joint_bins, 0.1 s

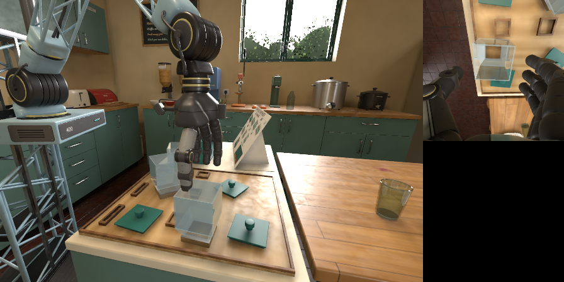R joints 22 35 -12 98 10 47 -109, 649 -355 204, 1 0 -100, 34 94 0, 112, tips 0 -69 176, 30 66 178, 0 66 178, -30 66 178. Torso joints 495. Base. Camera 651 -780 394, 7 96 -28, 100 -7 1

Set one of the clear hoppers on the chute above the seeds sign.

129 130 129 128 128 126 128 187 128 128 128 128 128 128 128 128 128 128 128 128 128 128 128 128
